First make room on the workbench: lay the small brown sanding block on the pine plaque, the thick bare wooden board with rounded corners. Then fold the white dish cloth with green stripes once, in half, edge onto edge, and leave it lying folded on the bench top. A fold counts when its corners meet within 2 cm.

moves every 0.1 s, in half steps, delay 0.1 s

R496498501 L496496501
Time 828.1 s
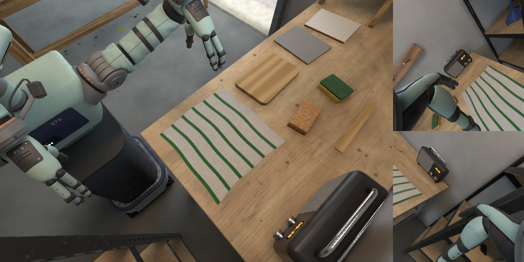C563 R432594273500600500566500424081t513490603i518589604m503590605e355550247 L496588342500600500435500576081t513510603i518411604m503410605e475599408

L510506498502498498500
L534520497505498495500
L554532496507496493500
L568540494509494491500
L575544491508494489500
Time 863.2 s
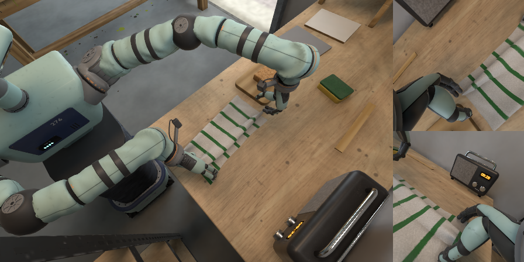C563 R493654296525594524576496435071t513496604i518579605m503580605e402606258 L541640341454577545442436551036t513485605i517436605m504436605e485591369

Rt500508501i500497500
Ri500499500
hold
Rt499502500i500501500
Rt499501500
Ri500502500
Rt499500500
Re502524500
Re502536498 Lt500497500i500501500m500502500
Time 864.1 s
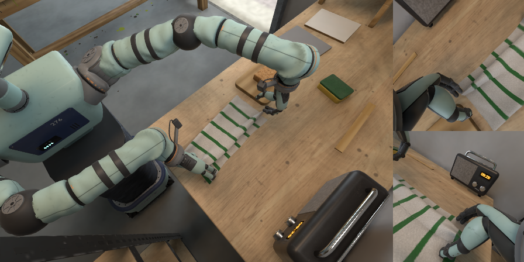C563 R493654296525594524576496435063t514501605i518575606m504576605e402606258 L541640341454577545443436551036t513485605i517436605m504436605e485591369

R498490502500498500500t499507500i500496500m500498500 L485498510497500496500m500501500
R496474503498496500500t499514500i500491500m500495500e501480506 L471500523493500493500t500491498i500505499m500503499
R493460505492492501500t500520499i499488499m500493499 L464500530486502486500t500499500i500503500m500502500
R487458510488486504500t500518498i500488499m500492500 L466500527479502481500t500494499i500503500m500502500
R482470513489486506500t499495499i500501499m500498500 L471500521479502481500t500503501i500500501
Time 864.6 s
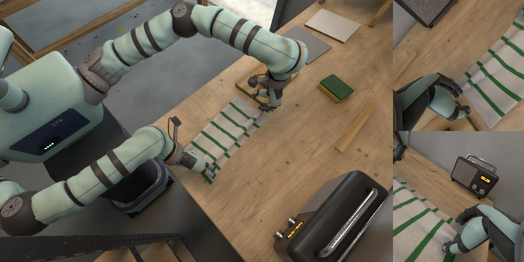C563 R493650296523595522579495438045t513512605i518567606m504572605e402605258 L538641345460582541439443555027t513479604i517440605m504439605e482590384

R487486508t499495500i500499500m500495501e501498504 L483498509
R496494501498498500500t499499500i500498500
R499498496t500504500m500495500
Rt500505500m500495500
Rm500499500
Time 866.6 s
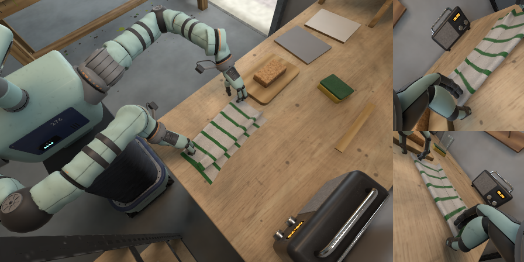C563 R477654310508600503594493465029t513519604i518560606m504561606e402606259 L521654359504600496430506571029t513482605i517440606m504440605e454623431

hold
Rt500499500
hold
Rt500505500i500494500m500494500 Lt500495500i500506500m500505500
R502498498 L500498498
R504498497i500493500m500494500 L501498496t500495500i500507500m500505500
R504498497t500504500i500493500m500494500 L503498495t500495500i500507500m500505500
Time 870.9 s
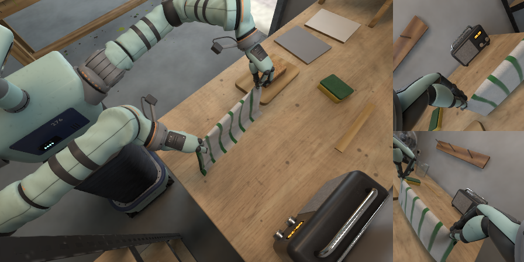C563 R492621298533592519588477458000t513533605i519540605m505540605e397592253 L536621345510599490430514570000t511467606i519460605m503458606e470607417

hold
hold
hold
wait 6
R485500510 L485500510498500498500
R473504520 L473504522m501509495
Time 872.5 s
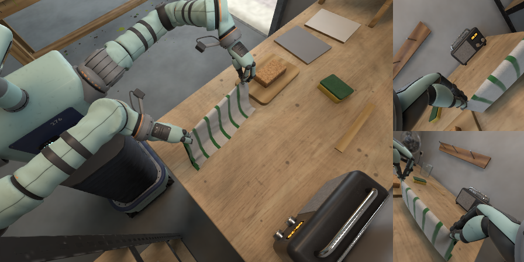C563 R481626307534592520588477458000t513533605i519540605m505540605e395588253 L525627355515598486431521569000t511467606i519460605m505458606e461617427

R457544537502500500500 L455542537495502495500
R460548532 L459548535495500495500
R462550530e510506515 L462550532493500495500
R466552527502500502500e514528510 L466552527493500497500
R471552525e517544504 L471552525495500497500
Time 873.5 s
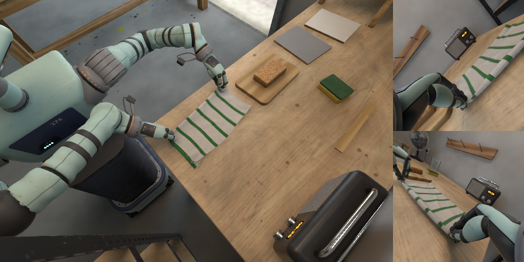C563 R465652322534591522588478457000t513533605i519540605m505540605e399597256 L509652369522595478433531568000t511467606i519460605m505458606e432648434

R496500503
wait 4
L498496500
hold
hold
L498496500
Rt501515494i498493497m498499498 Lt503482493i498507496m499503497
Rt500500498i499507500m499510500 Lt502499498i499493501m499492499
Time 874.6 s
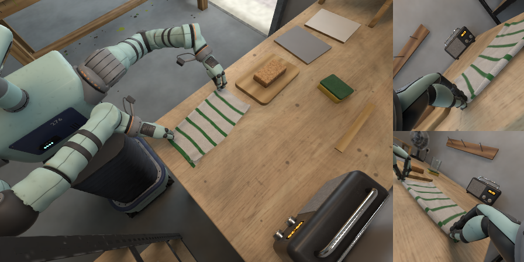C563 R465652322534591522588478457000t513533605i519540605m505540605e400598257 L509653370522595478433531568000t511467606i519460605m505458606e430648434

Rt500489499i500516501m499514500 Lt502512499i499483501m499487499
Rt500485500i500517500m499518501 Lt502515499i499481501m499484500
Ri500515499 Lt501515499i498485499m499489500
Rt500494500i500506499m500506500 Lt500507499i499494499
Ri500502500m500501500 Lt500502500i500499500m500499500
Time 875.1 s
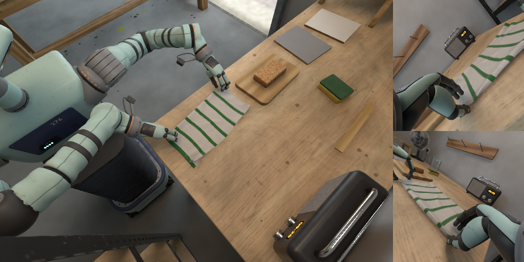C563 R465652322534591522588478457026t512520605i518558605m503559605e400598257 L509653370522595478433531568026t513480604i518441605m503442605e430648434

hold
hold
Ri500499500 Lt500499500
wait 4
R496488501 L498488500
R496478501 L498476500
R498470500 L496470501
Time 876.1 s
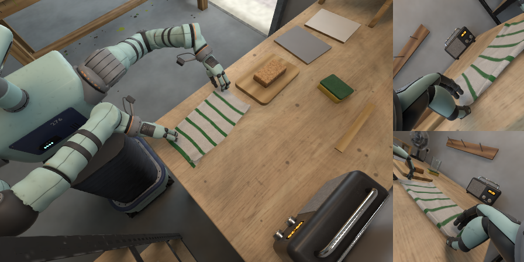C563 R465652322534591522588478457026t513520604i518559605m503559605e400598257 L509652370522595478433531568026t513480605i518441605m503441605e430648434

R498468498 L496468501
R498474498 L498472500
R498480500 L498482498
L498490500
R496494501500500498500
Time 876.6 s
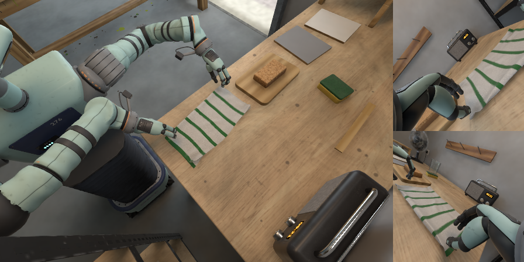C563 R465645322534591522588478457026t513520604i518559605m503559605e399594256 L509646370522595478433531568026t513480605i518441605m503441605e432643436

R496496501 L496496501
hold
hold
hold
R513502482495498509500t500504500i500496500m500495500 L519500481507500505500t500495500i500505500m500505500
R531506463491498518500e495490497 L541504463514502512500t500495499i500504499m500502499
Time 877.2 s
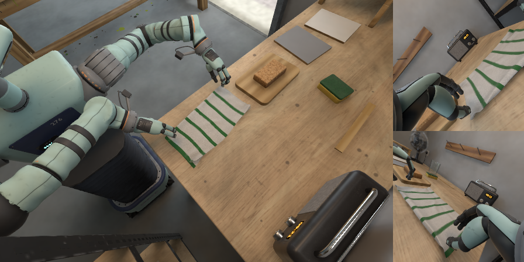C563 R465645322535591522587477457026t513520604i518559605m503559605e399594256 L509645370522595478433531568026t513480605i518441605m503441605e432643436

R541508451491498520500t500504500i500496500e498490502 L552508454517502516500t500498500i500502500m500502500
R541508451489496520500e502506502 L551508452517502516500t500498500i500502500m500501500
R539512452487496522500t501509498i500494499m500497499e507518505 L551510452517502516500t501491498i499506499m500503500
R536516456489496520500t500499500i500499500m500499500e511530508 L548512456516502514500t500499500i500501500m500501500
R529520465492498513500t500506498i500496499m500498499e511540504 L539520462514502512500t500493498i500505498m500503499
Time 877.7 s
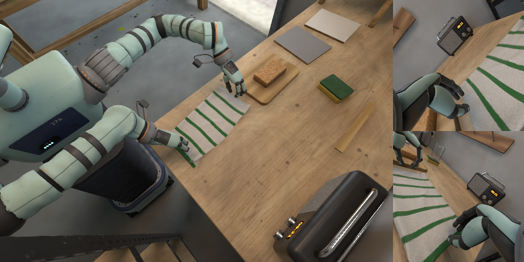C563 R475649310515598513592491462015t513525604i518553605m503553605e399594256 L522649358507599492432511572016t513474604i518447605m503445605e455627430

R522522474493498509500t499497501i500502500m500501500e511538508 L527522467509500507500t499503501i500498500m500501500
R513520482e507526505 L517520479504500501500i500498501
R507512491i500503501 L510512488t500504501
R501504496
Rm500501501
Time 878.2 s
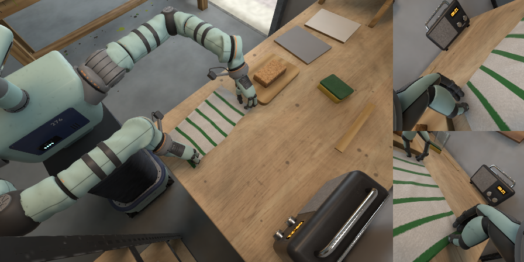C563 R481654303507599509593496464015t513526604i518553605m503553605e401601257 L530655351500600500432500574014t512474604i518448605m503447605e465619423

L500502498t500502501m500499501
Rm500502501
Lt500502501
R498498500t499496501i500502500m500505501 L498498500t501505500i500495500m500496500
R498476500t499489501i500508500m500512501 L498476500t501511500i500488500m500489500
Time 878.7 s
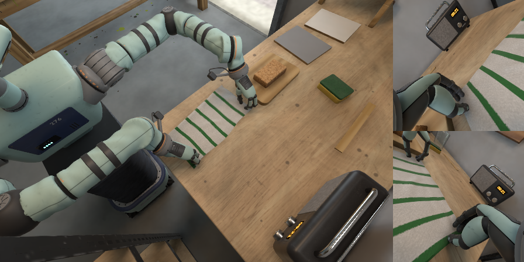C563 R481654303507599508593496464015t513525604i518554605m504553605e401601257 L530654351501600500432501574014t512474605i518448605m503447605e466619422

R496450499502502500500t499482500i500513500m500519500 L498450502t501519499i500481499m500482499
R481428497508502497500t500487500m500513500 L500428512502502502500t500513500i500487500m500487500
R467418497516504496500t500494499m500505499 L499418522505502503500t500506500i500495500m500494500
R458420492519506495500 L503420532505502503500
R452428489521504495500m500498500 L508426539505502503500m500501500
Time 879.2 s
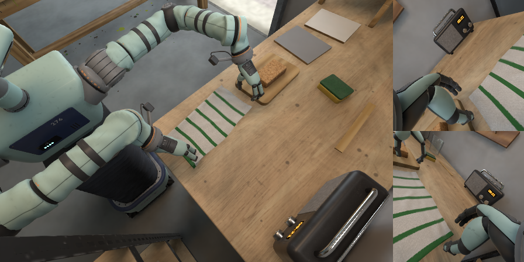C563 R477639302510598516592497461045t512510605i518567606m503569605e397594253 L531639354499600502433498574046t513490604i518431605m503431605e467615422

R456440491519504495500 L510438537505502503500
R462450492516504498500 L507448531505502503500
R471460494512502498500e482498474 L506458525
R477470497508502499500e489502483 L503468518502502502500
R486482498 L500482510
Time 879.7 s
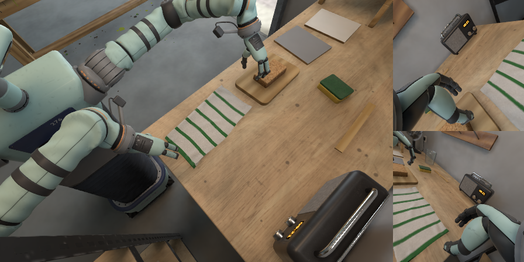C563 R468625300515594530591499458044t512511604i518567606m503568605e389589242 L533625363496600504435494575045t513489605i518432605m503432605e468610420

hold
hold
hold
hold
hold
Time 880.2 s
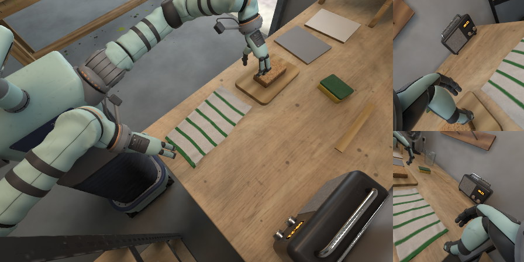C563 R467624300515594531590500457044t512511604i518567606m503568605e388588241 L534624364496600505435493576045t513489605i518432605m503432605e468610419

hold
hold
hold
hold
hold
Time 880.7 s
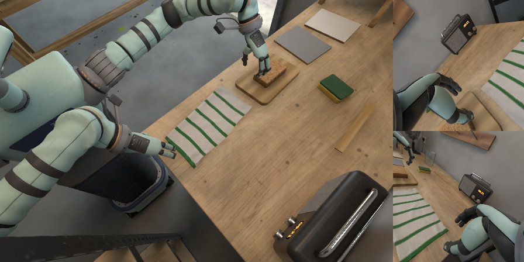C563 R467624300515594531590500457044t512511604i518567606m503568605e388588241 L534624364496600505435493576045t513489605i518432605m503432605e468610419

done
